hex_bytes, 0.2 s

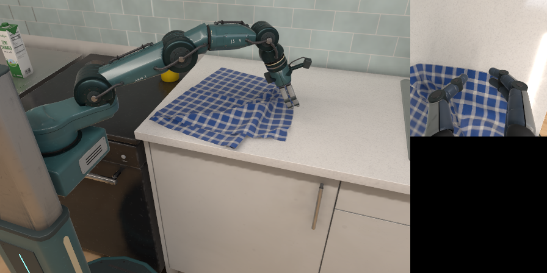R 239 554 949, 43 90 5, -7 9 -99, 34, tips 0 -25 122, 10 23 123, -10 24 123. Camera 699, -2 58 81, 100 4 0

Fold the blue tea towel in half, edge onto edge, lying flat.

75D99C7DD6F36E9923AD8800800800800800800800800800
